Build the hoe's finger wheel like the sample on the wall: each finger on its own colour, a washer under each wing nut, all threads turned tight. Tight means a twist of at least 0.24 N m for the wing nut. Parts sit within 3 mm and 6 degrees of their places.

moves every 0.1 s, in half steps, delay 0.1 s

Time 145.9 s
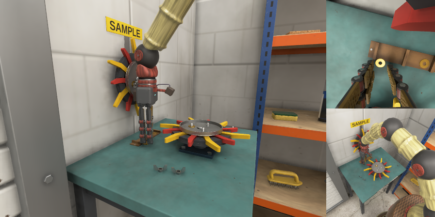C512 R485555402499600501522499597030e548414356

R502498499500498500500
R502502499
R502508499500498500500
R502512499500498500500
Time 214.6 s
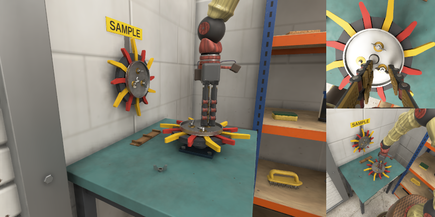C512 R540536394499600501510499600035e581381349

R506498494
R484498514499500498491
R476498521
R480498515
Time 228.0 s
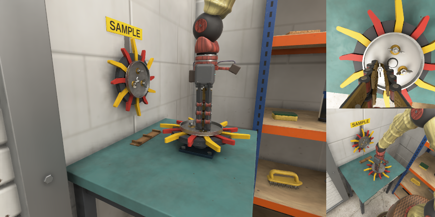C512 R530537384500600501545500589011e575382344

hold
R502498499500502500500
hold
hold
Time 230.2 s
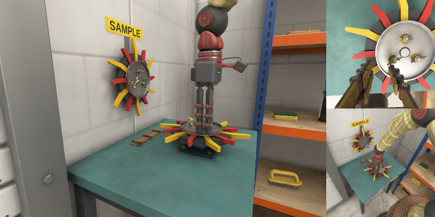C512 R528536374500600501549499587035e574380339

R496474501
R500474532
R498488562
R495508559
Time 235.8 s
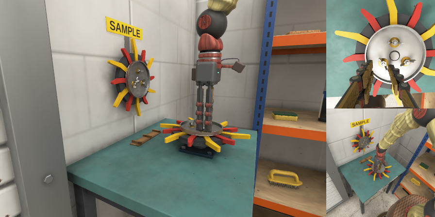C512 R533536379499600501549500587035e577380341

R486498465
R472498476
R466496488
R480486496
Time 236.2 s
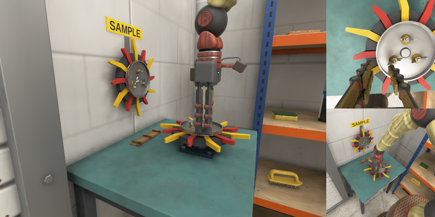C512 R528536374500600501550499587035e574380338

R498478507
R501480540
R497492565
R496508554
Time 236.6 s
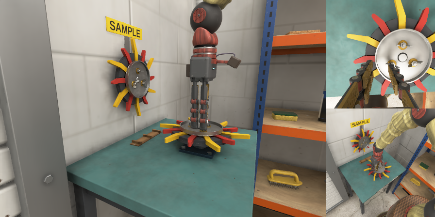C512 R526534383500600500549500587035e575380341

R502518523
R521512493
R538500476
R538494468
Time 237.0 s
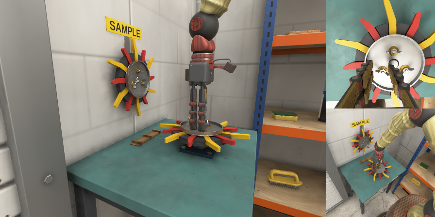C512 R531536382499600501549500587035e576381343

R525496462
R502498463
R486500465
R472500476
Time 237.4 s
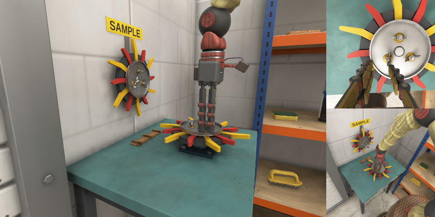C512 R531536375500600501550499587035e576379339

R466496488
R480486496
R498478507
R502480537
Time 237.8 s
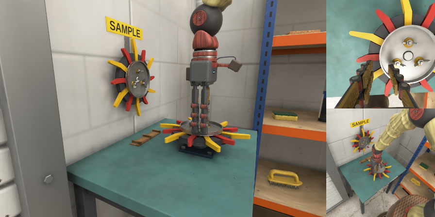C512 R527534374500600501549499587035e574379338

R497492565
R496508554
R502518525
R521512493
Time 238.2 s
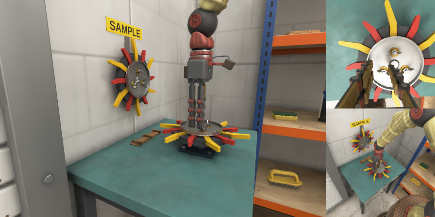C512 R526536384500600500549500587035e574382344

R538500476
R537494466
R525496462
R502498463
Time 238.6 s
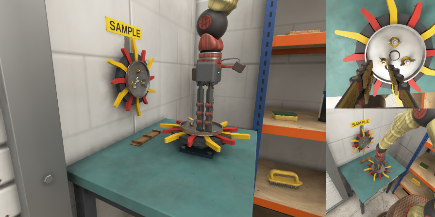C512 R533536379499600501549500587035e577380341

R484498467
R472500476
R466496488
R482488496
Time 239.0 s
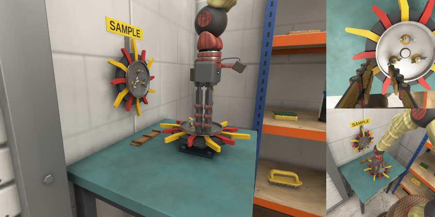C512 R528536374500600501549499587035e574380339

R498478507
R501480538
R497492565
R496508554
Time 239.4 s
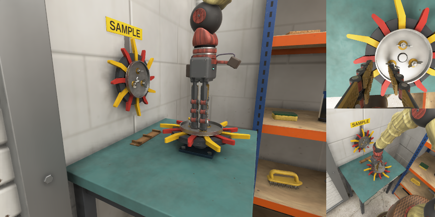C512 R527533381500600501549500587035e575380342

R502516523
R521510493
R538500476
R537496466
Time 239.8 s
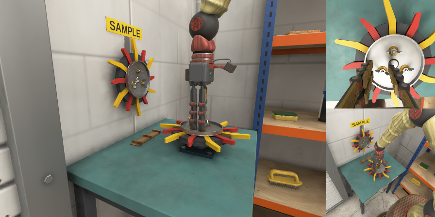C512 R530536383499600501549500587035e576381343

R524496466
R504498492
R492498520500500500491
R489498529
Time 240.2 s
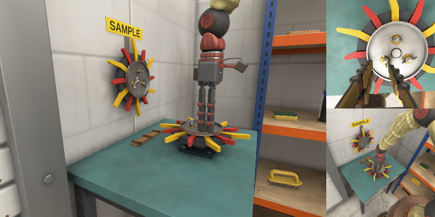C512 R532536381499600501549500587035e576381342

R489496523
R497496510
R500496500
R501496497
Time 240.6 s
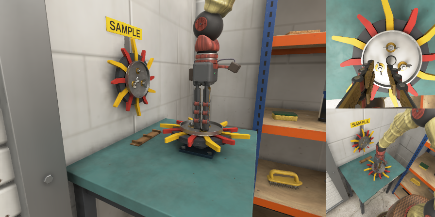C512 R530536384499600501549500587026e576381344

hold
hold
hold
R502498499500488500500
R502500499500478500500
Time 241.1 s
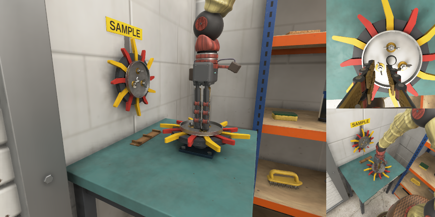C512 R530536384499600501549500587026e576382344

R502504499500472500500
R502508499500472500500
R502508499500480500500
R502504499500492500474
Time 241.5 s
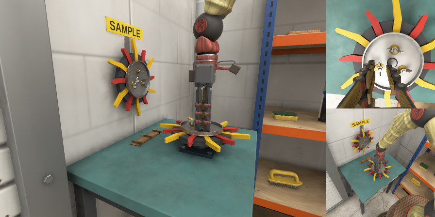C512 R530538384500600501530500595026e575383345

hold
hold
hold
hold
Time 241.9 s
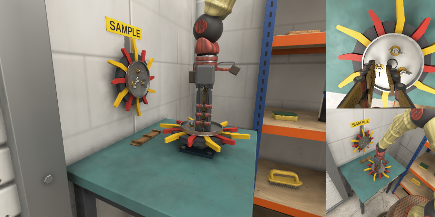C512 R530538384500600501529499596019e575383345

hold
hold
hold
R502496499500502500500
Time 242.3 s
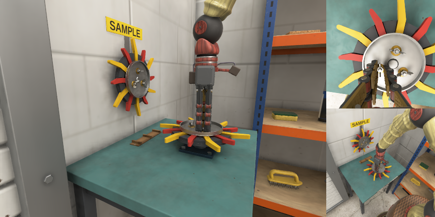C512 R530538384500600500529500596012e575383345

R502496499500514500500
R502496499500528500500
R502496499501546502500
R502496499503564501500
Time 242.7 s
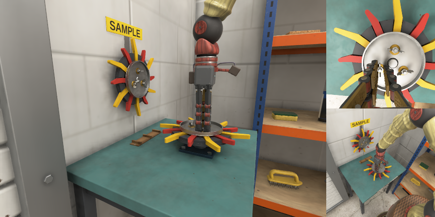C512 R530538384499600500547500588011e575383345

R502496499500578500500
R502496499500586500500
R502496499500588500500
R502496499500590500500
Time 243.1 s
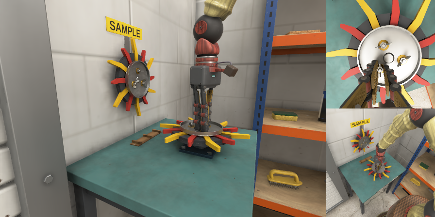C512 R530539384500600501585500553011e575383345

R502496499500590500500
R502496499501588502500
R502496499503576501500
R502496499502562499500
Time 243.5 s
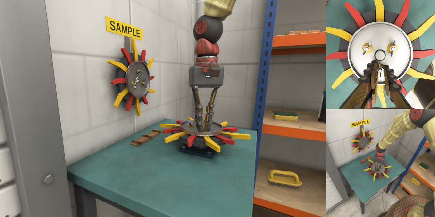C512 R530538383499600501600501491012e575383344

R501498502500556500500
R503498501498554501500
R502498499498554501500
R502498499500554500500
